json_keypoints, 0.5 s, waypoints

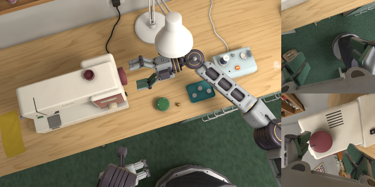R 762 141 226, 6 99 -15, -56 -9 -82, 95. L 430 270 323, 0 0 -100, 0 -100 0, 112. Camera 495 183 1201, 19 -4 -98, -29 -96 -2
{"right": {"points": [754.1, 22.5, 244.2, 794.1, 146.1, 273.0, 729.2, 135.5, 178.4]}, "left": {"points": [430.2, 270.1, 443.0, 430.0, 204.0, 323.1, 430.0, 336.0, 322.9]}}

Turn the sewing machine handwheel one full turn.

{"right": {"points": [752.2, 27.1, 253.6, 803.5, 145.9, 284.5, 726.8, 145.6, 198.5]}, "left": {"points": [430.1, 270.0, 443.0, 430.0, 204.0, 323.0, 430.1, 336.0, 323.0]}}
